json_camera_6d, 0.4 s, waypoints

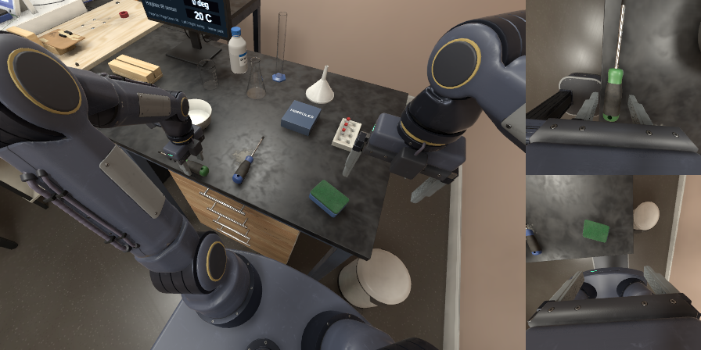R 211 12 399, 0 56 83, 89 38 -25, 110. L -215 -34 698, 0 56 83, 44 -74 50, 54. Camera 593, 0 -55 -83
{"right": {"position": [0.211, 0.012, 0.399], "rotation": [0.451, -0.742, 0.496, 0.892, 0.375, -0.250], "gripper": 0.110}, "left": {"position": [-0.215, -0.034, 0.698], "rotation": [-0.897, -0.370, 0.243, 0.443, -0.743, 0.501], "gripper": 0.054}}

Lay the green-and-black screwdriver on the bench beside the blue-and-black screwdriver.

{"right": {"position": [0.211, 0.012, 0.399], "rotation": [0.451, -0.743, 0.495, 0.892, 0.376, -0.250], "gripper": 0.110}, "left": {"position": [-0.215, -0.026, 0.711], "rotation": [-0.897, -0.370, 0.242, 0.443, -0.744, 0.500], "gripper": 0.014}}
